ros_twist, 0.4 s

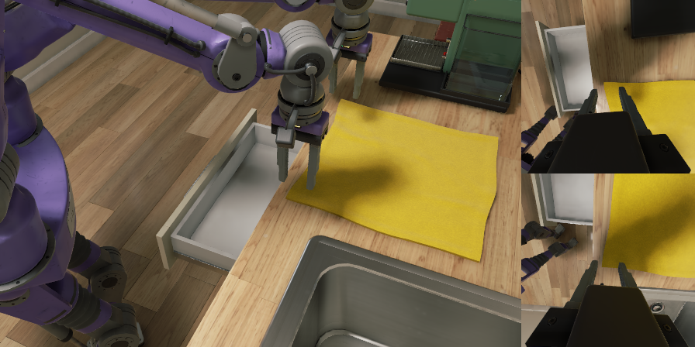R 454 -273 952, 0 0 -100, 71 -71 0, 39. L 657 -68 952, 12 13 -98, 71 -71 -1, 40. Camera 187 -805 1532, 25 68 -69, 93 -36 -1

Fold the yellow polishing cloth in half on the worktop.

right_twist: {linear: {x: 0.001, y: -0.002, z: -0.002}, angular: {x: 0.00, y: 0.00, z: 0.01}}
right_gripper: {position: 0.039}
left_twist: {linear: {x: 0.003, y: -0.003, z: -0.002}, angular: {x: 0.00, y: 0.00, z: 0.00}}
left_gripper: {position: 0.040}
